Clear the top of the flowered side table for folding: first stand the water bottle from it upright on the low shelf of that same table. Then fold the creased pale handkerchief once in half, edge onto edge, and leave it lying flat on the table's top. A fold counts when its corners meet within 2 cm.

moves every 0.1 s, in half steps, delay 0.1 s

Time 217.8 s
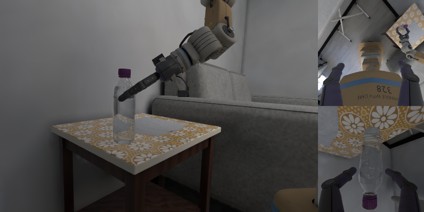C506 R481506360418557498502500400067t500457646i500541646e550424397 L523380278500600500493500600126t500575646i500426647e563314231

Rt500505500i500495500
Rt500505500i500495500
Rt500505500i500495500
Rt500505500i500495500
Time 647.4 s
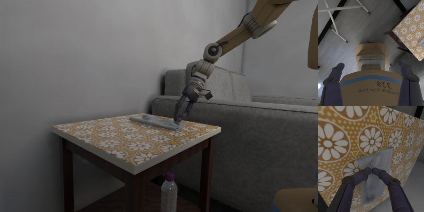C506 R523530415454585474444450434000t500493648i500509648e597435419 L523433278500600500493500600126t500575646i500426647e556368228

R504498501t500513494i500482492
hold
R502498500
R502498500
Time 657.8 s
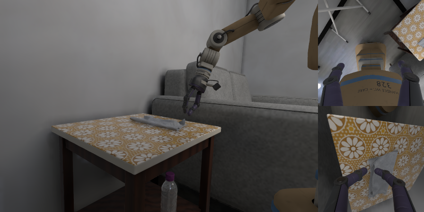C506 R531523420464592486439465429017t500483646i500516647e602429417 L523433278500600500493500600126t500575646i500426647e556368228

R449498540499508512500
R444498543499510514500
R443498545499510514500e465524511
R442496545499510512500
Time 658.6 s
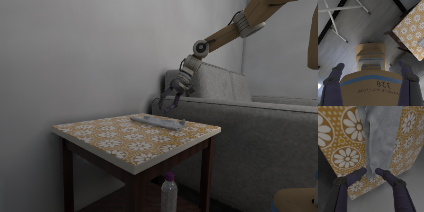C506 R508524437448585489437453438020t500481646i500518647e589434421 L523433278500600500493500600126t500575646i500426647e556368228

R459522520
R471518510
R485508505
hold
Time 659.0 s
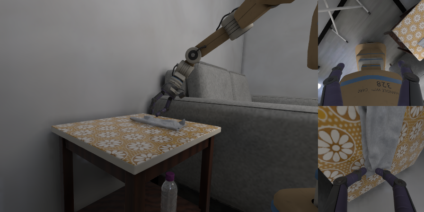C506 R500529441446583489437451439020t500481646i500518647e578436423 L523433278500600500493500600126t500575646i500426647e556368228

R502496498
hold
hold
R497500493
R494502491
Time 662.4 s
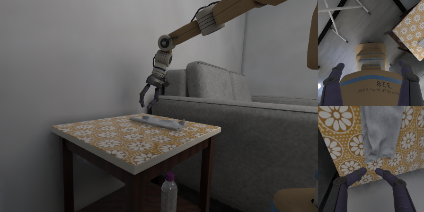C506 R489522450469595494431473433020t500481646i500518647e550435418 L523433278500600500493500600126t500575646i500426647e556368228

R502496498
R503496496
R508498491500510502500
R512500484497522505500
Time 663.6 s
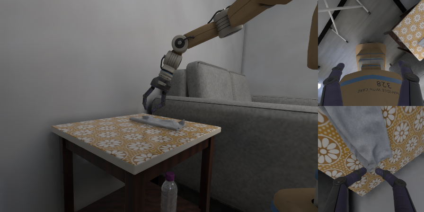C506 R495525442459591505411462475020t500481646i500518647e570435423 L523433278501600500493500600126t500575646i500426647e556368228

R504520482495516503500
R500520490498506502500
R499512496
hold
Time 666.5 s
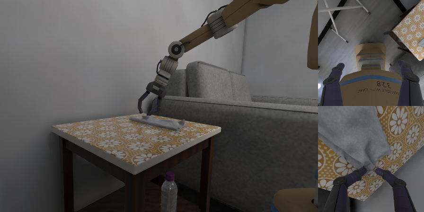C506 R489530445458590506410459483020t500481646i500518647e562436422 L523433278500600500493500600126t500575646i500426647e556368228

hold
hold
hold
R505482497500502498500t500494500i500506500
R508470493499506496500
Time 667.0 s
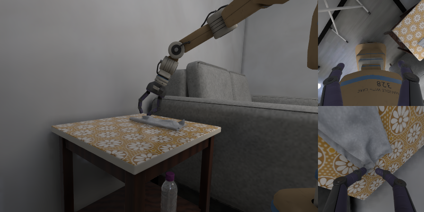C506 R489530445458590507410460483020t500481646i500518647e563436422 L523433278500600500493500600126t500575646i500426647e556368228

R508468479497514493500
R509474465496522489500
R509478459497528485500
R509480457497530483500
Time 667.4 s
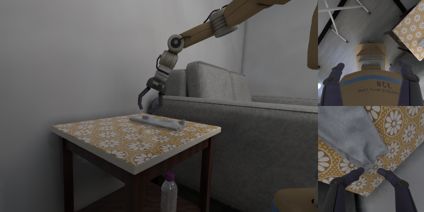C506 R491524441464593509407465495032t500475646i500524647e564435422 L523433278501600500493500600126t500575646i500426647e556368228

R509480455497530483500
R509480455496532481500
R509484457495532483500
R509486455495532483500
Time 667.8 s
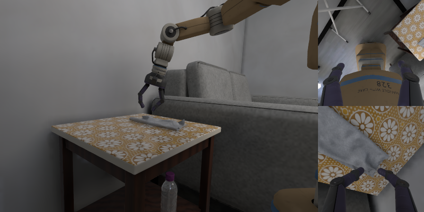C506 R493521433477596513404475514032t500475646i500524647e559434421 L523433278501600500493500600126t500575646i500426647e556368228

R508492453495532485500
R506500450495532485500
R504508450493532486500e444492482
R504510452493532486500
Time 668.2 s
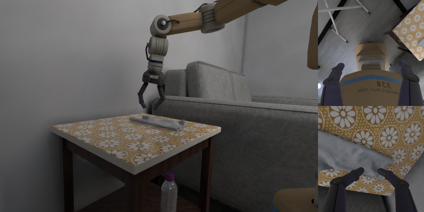C506 R494521422492599514409488539032t500475646i500524647e548433418 L523433278500600500493500600126t500575646i500426647e556368228

R503508456492530488500
R505508456492528488500
R504506462494524491500
R502502472495518493500
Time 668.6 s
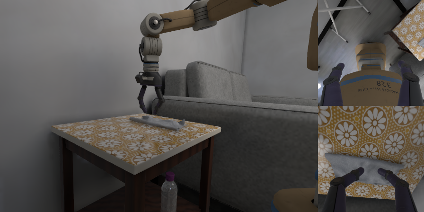C506 R495523414502600509417496556032t500475646i500524647e542432415 L523433278500600500493500600126t500575646i500426647e556368228

R503500486496510497500
hold
hold
R500496498
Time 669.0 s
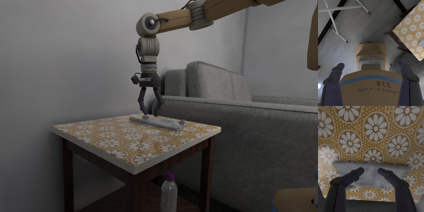C506 R495524410506600506423500563032t500475646i500524647e539433413 L523433278500600500493500600126t500575646i500426647e556368228

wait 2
R502502498
R502506500
R504510501
R504510499
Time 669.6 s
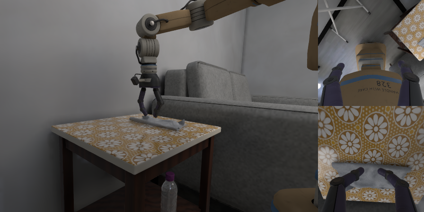C506 R495526411506600506423500563032t500475646i500524647e539434413 L523433278500600500493500600126t500575646i500426647e556368228

R502508498
R502508500502498500500
R504508501
R504508501
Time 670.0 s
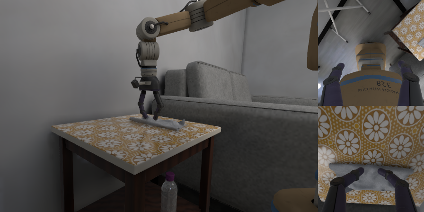C506 R495528411506600507422500563032t500475646i500524647e538435413 L523433278500600500493500600126t500575646i500426647e556368228

R504508501
R505508503
R507506506
R507504508
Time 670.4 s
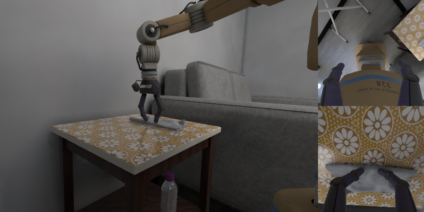C506 R496530411506600507422500562032t500475646i500524647e538435413 L523433278500600500493500600126t500575646i500426647e556368228

R509502508
R509500508
R509498508
R508496510
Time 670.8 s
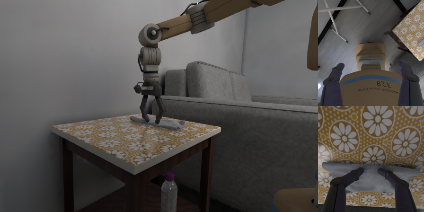C506 R497532414506600507422500563032t500475646i500524647e540436414 L523433278500600500493500600126t500575646i500426647e556368228

R508496510
R509496508
hold
R504496501
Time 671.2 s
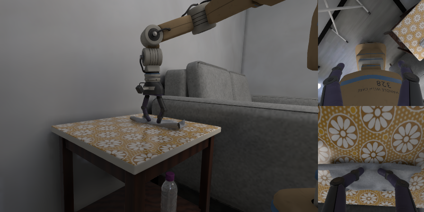C506 R499532416506600507422500563032t500475646i500524647e541436415 L523433278500600500493500600126t500575646i500426647e556368228

hold
hold
hold
hold
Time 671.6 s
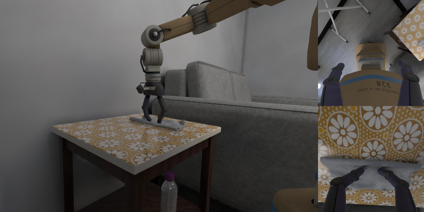C506 R499532416506600507422500563032t500475646i500524647e541436415 L523433278500600500493500600126t500575646i500426647e556368228

R497496505500488500500t500505500i500495500
R495496513500474500500
R494496517500468500500t500505500i500495500
R494496519500468502500t500505500i500495500
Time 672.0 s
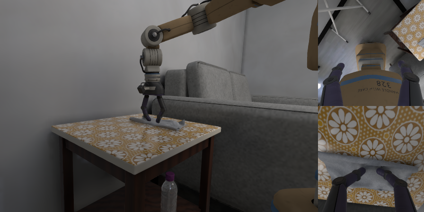C506 R498532418505600508414500551023t500480646i500519647e541436415 L523433278500600500493500600126t500575646i500426647e556368228

R492496519500466502500t500505500i500495500
R494496517500466500500t500505500i500495500
R494496517500464500500t500505500i500495500
R494496519500462500500t500505500i500495500
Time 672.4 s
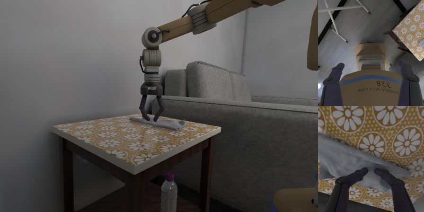C506 R496532422502600508404500527011t500487646i500514647e541436415 L523433278500600500493500600126t500575646i500426647e556368228

R494496517500462500500t500503499i500495498
R495496515500462500500t500502500i500497500
R496496518500464500500t500503499i500495498
R496498520502468500500t500499500i500501500e495494495
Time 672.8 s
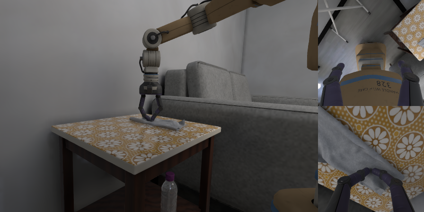C506 R495532426501600508400500503003t500490646i500510646e541436415 L523433278500600500493500600126t500575646i500426647e556368228

R496496520502476502500t500499501i500501501
R496496518500486502500t500499501
R498496520500494500500t500502499i500498499
R496496518t500506497i500491496
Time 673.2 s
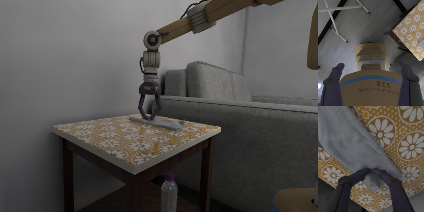C506 R494532430499600508401500488004t500490646i500510647e541435414 L523433278500600500493500600126t500575646i500426647e556368228

R496496518t500505498i500493497
R496496518t500498501i500502501
R496496518
R497496514
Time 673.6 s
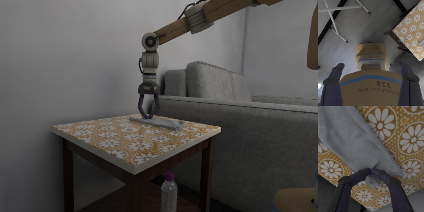C506 R492532435499600508401500488000t500491645i500508646e538436413 L523433278500600500493500600126t500575646i500426647e556368228

hold
R502496500
hold
hold
R500496502
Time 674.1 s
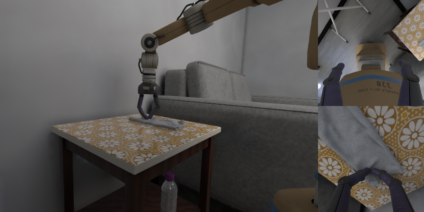C506 R492532436499600508401500488002t500490646i500509646e537436412 L523433278500600500493500600126t500575646i500426647e556368228

R500496508
R500496510
R500496510
R500496510
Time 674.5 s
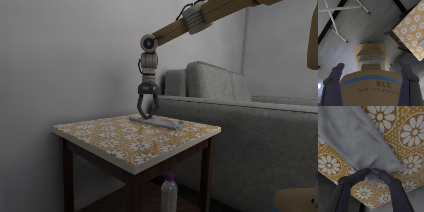C506 R492532438499600508401500488002t500490646i500509646e536436412 L523433278500600500493500600126t500575646i500426647e556368228

R500496510
R498496510
R498494510
R498496510
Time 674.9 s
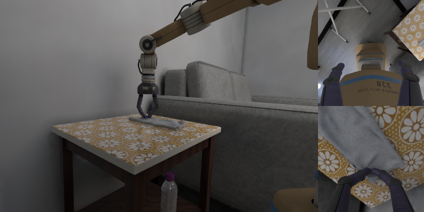C506 R491532440499600508401500488002t500490646i500509646e535437411 L523433278500600500493500600126t500575646i500426647e556368228

R498496508
R498496508502500500500
R498496508
hold
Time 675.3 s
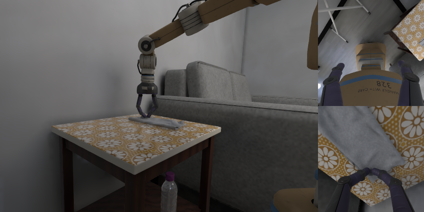C506 R490532443499600509401500488002t500490646i500509646e533438409 L523433278500600500493500600126t500575646i500426647e556368228

hold
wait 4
R504498499
hold
R502500498
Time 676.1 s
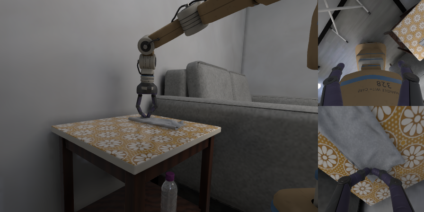C506 R490532443499600509401500488002t500490646i500509646e532438409 L523433278500600500493500600126t500575646i500426647e556368228

hold
R503500496
hold
hold
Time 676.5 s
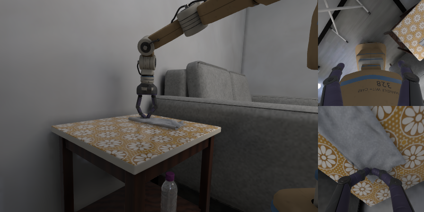C506 R490533443499600509401500488002t500490646i500509646e531439408 L523433278500600500493500600126t500575646i500426647e556368228

hold
hold
R503486496
R503474496
R505466497498500500500
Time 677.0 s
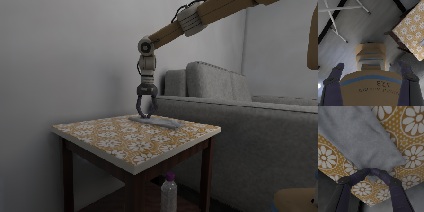C506 R490533443499600509401500488002t500490646i500509646e532439409 L523433278501600500493500600126t500575646i500426647e556368228

R502462498496500501500
R502462502494500501500
R503464505492500498500
R503468505491500496500
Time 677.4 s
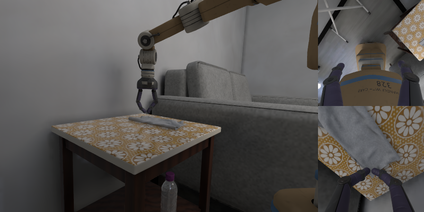C506 R490525444499600505401499488002t500490646i500509646e531435408 L523433278500600500493500600126t500575646i500426647e556368228

R499468504490500498500
R498476502
hold
hold
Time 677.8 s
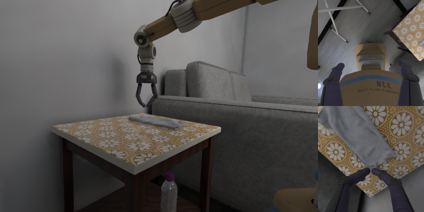C506 R489520445500600500401500487002t500490646i500509646e525437403 L523433278500600500493500600126t500575646i500426647e556368228

hold
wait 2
R505496495
R508498493
hold
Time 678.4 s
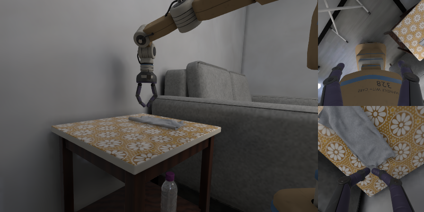C506 R489521445500600500401500487002t500490646i500509646e525437403 L523433278500600500493500600126t500575646i500426647e556368228

hold
hold
Rt500487500i500513500
Rt500483500i500517500
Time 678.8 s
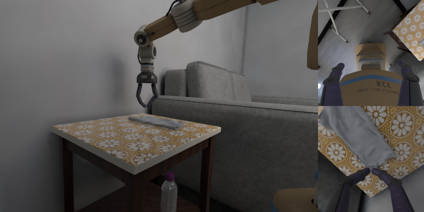C506 R490521445500600500401500488008t500487646i500511646e526437404 L523433278500600500493500600126t500575646i500426647e556368228

hold
hold
hold
hold
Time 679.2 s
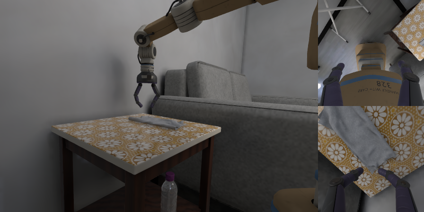C506 R490521445500600500401500488036t500473646i500525646e526437404 L523433278500600500493500600126t500575646i500426647e556368228

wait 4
R525500489499494506500t500504500i500496500
R539496482497484514500
R545486481500476520500t500504500
R550488474499472522500t500504500i500496500
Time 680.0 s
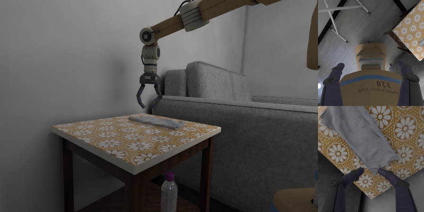C506 R493521443496600499402496483030t500476646i500523646e537434412 L523433278501600500493500600126t500575646i500426647e556368228

R555492471497470524500t500504500
R557494471497470524500t500501500i500499500
R559494472497470524500t500504499i500494499
R559494473497472522500t500501500i500499500e604518503
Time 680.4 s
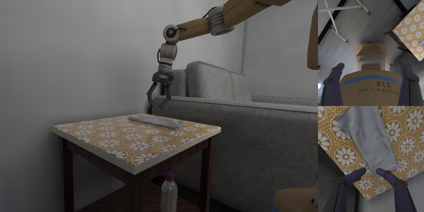C506 R503520438480598497409480463023t500480646i500520646e565434422 L523433278501600500493500600126t500575646i500426647e556368228

R559496472495472522500t500503499i500495499
R557498471495470523500t500499500i500500501
R560506470493472523500t500503499i500495499
R562514466492474521500t500499501i500502501
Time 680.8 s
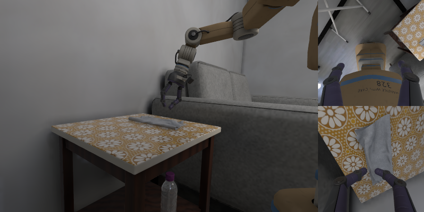C506 R516520432464593489426464444018t500482645i500516646e592438420 L523433278501600500493500600126t500575646i500426647e556368228

R560520466490476518500e564520477
R558524467490478516500
R543528472491484512500
R524528481494492507500
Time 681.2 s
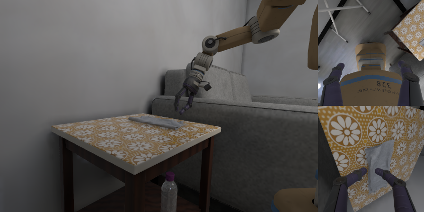C506 R527524425456587477439453436019t500482646i500518646e602441417 L523433278501600500493500600126t500575646i500426647e556368228

R512518490
R505504495
hold
hold
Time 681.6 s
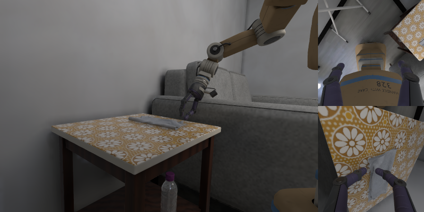C506 R530528422454585474443450435020t500482646i500518647e605443416 L523433278501600500493500600126t500575646i500426647e556368228

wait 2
R500496500
R498496502
R498496502
hold
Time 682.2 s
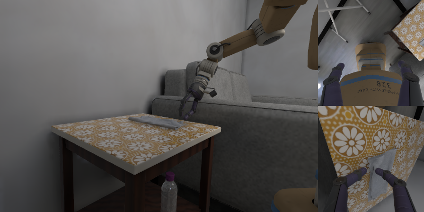C506 R529528423455585474443450435020t500482646i500518647e604443416 L523433278500600500493500600126t500575646i500426647e556368228

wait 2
R501500496502500498500
R499506494505500497500
R498508491505500497500
R498506491505500497500
